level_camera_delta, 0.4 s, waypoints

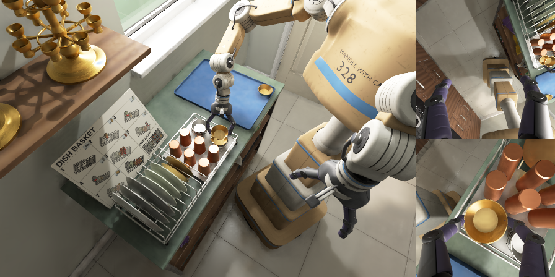R 60 899 596, -3 89 -46, -100 1 9, 71, tips 0 -45 146, 0 43 146. L 242 510 155, 0 100 0, -52 0 86, 126, tips 0 75 146, 0 -74 147. Base. Camera 1848, 1 85 53, 100 -1 0

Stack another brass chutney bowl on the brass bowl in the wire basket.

R500503500500500500485t500505500i500493499 L500500500500500500500 B500500500
